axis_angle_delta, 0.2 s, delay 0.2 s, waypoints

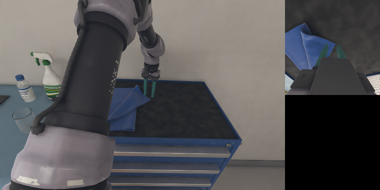R 795 266 1000, 0 0 -100, 34 -94 0, 30. Camera 292 -152 1460, 60 55 -58, 70 -71 4

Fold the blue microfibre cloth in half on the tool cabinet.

position: -0.3 0.0 -2.2
